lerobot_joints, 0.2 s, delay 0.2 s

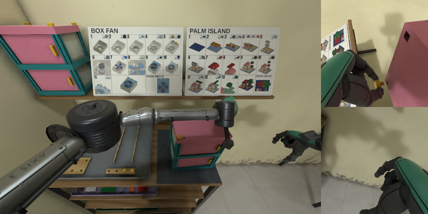R joints 83 124 -100 120 -107 37 -152, 301 -538 1001, 3 7 -100, 93 -37 0, 49, tips 15 3 125, 15 90 125, 6 43 74, -10 40 66, -21 39 60. L joints 84 -16 -93 75 24 -54 9, 470 -314 1097, 80 3 -60, -7 100 -5, 5, tips 15 -32 124, 15 -61 125, 7 -44 67, -10 -41 61, -21 -40 55. Torso joints 354. Base. Head -6 36. Camera 101 -10 1425, 79 -9 -61, -11 -99 0
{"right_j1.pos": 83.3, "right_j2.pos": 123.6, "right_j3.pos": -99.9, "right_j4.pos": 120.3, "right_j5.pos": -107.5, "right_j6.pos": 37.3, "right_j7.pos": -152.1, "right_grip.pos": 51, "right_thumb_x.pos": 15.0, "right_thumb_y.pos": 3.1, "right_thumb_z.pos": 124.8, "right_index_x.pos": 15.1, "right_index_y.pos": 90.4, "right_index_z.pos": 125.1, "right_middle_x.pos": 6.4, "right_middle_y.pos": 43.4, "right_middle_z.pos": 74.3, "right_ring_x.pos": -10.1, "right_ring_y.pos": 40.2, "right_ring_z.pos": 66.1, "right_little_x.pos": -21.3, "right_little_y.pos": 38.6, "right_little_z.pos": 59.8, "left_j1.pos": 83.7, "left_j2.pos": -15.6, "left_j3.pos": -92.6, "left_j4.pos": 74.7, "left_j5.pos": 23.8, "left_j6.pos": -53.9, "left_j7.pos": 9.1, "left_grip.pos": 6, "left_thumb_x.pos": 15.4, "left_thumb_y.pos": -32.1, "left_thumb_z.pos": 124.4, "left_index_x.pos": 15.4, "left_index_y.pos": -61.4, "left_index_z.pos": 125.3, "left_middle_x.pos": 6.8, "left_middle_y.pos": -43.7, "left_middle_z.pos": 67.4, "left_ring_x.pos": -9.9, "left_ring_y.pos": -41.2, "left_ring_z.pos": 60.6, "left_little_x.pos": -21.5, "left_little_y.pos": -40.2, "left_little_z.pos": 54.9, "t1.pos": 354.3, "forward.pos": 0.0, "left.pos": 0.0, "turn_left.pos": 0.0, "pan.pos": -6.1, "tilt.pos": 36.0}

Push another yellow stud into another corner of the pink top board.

{"right_j1.pos": 83.3, "right_j2.pos": 123.6, "right_j3.pos": -99.9, "right_j4.pos": 120.3, "right_j5.pos": -107.5, "right_j6.pos": 37.3, "right_j7.pos": -152.1, "right_grip.pos": 50, "right_thumb_x.pos": 14.8, "right_thumb_y.pos": 3.1, "right_thumb_z.pos": 124.8, "right_index_x.pos": 15.0, "right_index_y.pos": 90.4, "right_index_z.pos": 125.1, "right_middle_x.pos": 6.5, "right_middle_y.pos": 43.4, "right_middle_z.pos": 74.4, "right_ring_x.pos": -10.2, "right_ring_y.pos": 40.3, "right_ring_z.pos": 66.1, "right_little_x.pos": -21.2, "right_little_y.pos": 38.6, "right_little_z.pos": 59.8, "left_j1.pos": 83.3, "left_j2.pos": -15.4, "left_j3.pos": -93.4, "left_j4.pos": 75.0, "left_j5.pos": 22.3, "left_j6.pos": -54.1, "left_j7.pos": 9.7, "left_grip.pos": 0, "left_thumb_x.pos": 15.6, "left_thumb_y.pos": -36.9, "left_thumb_z.pos": 123.2, "left_index_x.pos": 15.4, "left_index_y.pos": -57.3, "left_index_z.pos": 124.1, "left_middle_x.pos": 6.8, "left_middle_y.pos": -43.6, "left_middle_z.pos": 67.3, "left_ring_x.pos": -9.9, "left_ring_y.pos": -41.2, "left_ring_z.pos": 60.6, "left_little_x.pos": -21.1, "left_little_y.pos": -40.2, "left_little_z.pos": 54.6, "t1.pos": 354.3, "forward.pos": 0.0, "left.pos": 0.0, "turn_left.pos": 0.0, "pan.pos": -6.1, "tilt.pos": 36.0}
